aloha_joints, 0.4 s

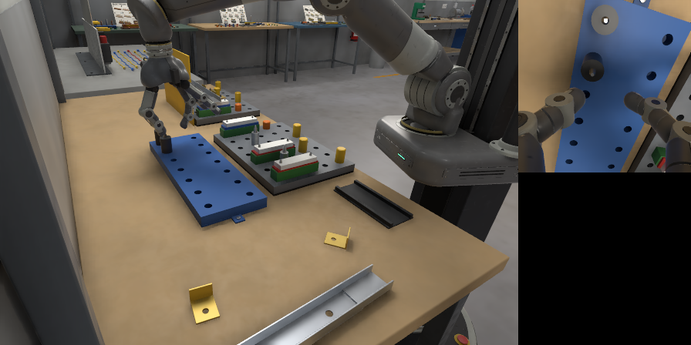R joints -13 50 -37 62 -2 94 97, 733 -78 972, -5 -3 -100, -82 -58 6, 43, tips 0 -34 176, 30 125 157, 0 32 178, -30 124 157. Torso joints 699. Base. Camera 614 757 1282, -12 -87 -48, -99 12 3
[-0.226, 0.878, -0.652, 1.077, -0.039, 1.645, 1.687, 0.28, 0.000, -0.034, 0.176, 0.030, 0.125, 0.157, 0.000, 0.032, 0.178, -0.030, 0.124, 0.157, 0.699, 0.000, 0.000, 0.000]

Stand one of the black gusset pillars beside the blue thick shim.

[-0.173, 0.974, -0.617, 0.990, 0.005, 1.595, 1.660, 0.29, 0.000, -0.035, 0.176, 0.030, 0.124, 0.157, 0.000, 0.032, 0.178, -0.030, 0.124, 0.157, 0.699, 0.000, 0.000, 0.000]
